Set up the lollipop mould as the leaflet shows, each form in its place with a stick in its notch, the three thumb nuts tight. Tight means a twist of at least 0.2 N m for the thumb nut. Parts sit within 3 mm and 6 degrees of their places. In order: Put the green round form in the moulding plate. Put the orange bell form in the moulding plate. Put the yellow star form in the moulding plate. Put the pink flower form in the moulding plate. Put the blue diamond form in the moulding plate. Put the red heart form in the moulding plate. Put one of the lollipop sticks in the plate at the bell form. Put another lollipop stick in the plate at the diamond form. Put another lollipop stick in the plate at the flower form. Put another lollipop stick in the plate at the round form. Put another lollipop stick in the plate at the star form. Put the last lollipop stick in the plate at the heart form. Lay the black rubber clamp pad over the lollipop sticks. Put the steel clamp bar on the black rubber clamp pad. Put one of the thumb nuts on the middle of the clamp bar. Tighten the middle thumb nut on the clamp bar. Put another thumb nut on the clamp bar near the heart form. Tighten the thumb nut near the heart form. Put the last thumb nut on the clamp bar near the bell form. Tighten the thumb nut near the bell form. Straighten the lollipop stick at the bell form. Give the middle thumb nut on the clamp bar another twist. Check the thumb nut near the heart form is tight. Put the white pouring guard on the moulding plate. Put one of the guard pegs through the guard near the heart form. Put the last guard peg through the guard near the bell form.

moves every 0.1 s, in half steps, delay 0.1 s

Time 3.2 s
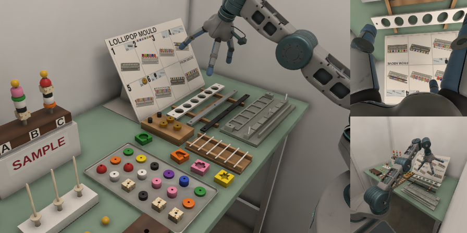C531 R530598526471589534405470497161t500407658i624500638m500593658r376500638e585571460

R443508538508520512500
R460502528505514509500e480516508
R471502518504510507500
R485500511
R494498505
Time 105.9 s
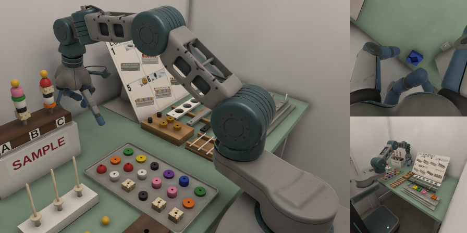C531 R425627464488599509439500421055t500463657i629500633m500537657r523500599e493550421

R478518490
R478520490
R478522490
R482524489
R488524492
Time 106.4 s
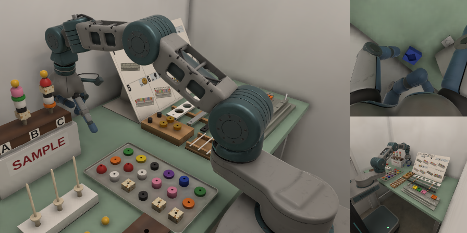C531 R419633462488599509439500421055t500463657i629500633m500537657r523500599e488556420

R492522497
R496522498
R499520499
R500518497
R500516500
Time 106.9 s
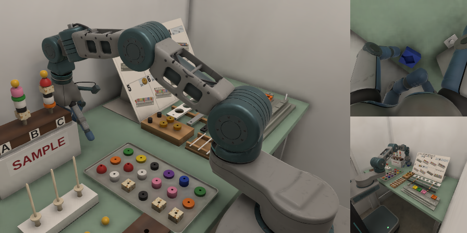C531 R417639461488599509439500421055t500463657i629500633m500537657r523500599e486558420

R500514500
R500510500
R501506499
hold
R500500500
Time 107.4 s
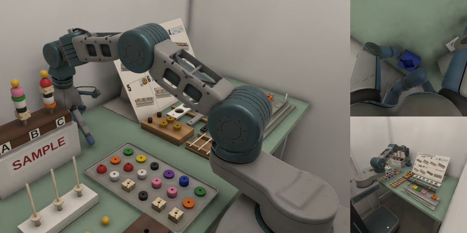C531 R417641461488599509439500421055t500463657i629500633m500537657r523500599e486559420

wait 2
R500500500t500509501m500494501
Rt500509500m500495501
Rt500507500m500495501
Rm500494501
Rm500493500
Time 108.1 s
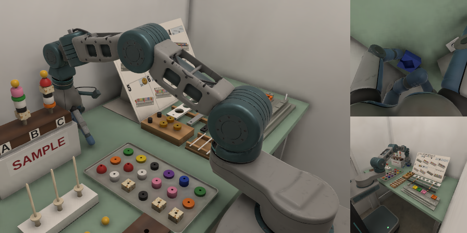C531 R417642461488599509439500421042t500471657i629500633m500532659r523500599e486559420

Rm500492499
Rm500491498
Rt500502499m500490497
Rt500503499m500489496
Rt500505499m500488496
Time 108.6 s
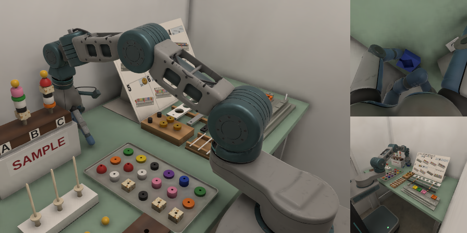C531 R417641461488599509439500421038t500470658i629500633m500526659r523500599e486559420

Rt500507498m500488495
Rt500509497m500488495
Rt500511497
R500496500
R501490501
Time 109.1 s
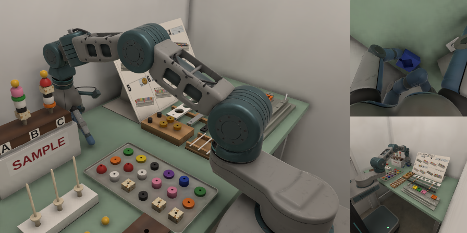C531 R417641461488599509439500421036t500471658i629500633m500526659r523500599e486559420

R501484501
R504480502
R510478505
R512478508
R518480514
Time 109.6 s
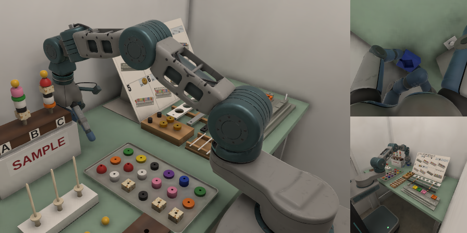C531 R419637461487599509439500421036t500472658i629500633m500527659r523500599e488556420

R523484517
R523484519
R522486518
R518490514
R512494510
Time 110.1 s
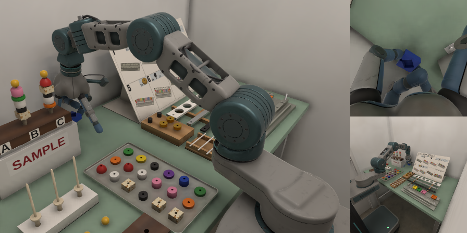C531 R424633466488599509439500421036t500472658i629500633m500527659r523500599e492552422

R505496506
R501498501
hold
hold
R509494498
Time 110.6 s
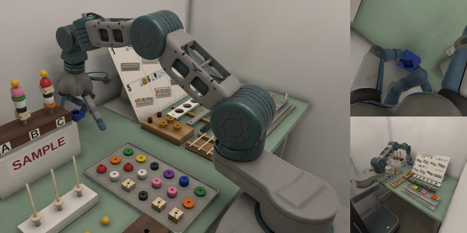C531 R425632467488599509439500421036t500472658i629500633m500527659r523500599e493552423

R520488492
R539478486
R555472483500502500500e553450493
R572470472499506499500
R584474464499512499500
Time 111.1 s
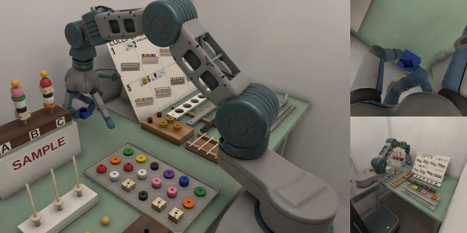C531 R437627463488599510437500422036t500472658i629500633m500527659r523500599e504540420

R587480453499516499500
R590486448499520499500
R590488448499522499500
R591490452497522497500
R591492463497522497500
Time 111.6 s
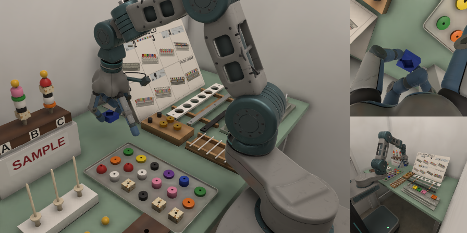C531 R461623450489599512424500434036t500472658i629500633m500527659r523500599e524525411

R592494479497526497500
R593496502497530497500
R594498523497532497500
R593498537497532497500
R594500541499534499500
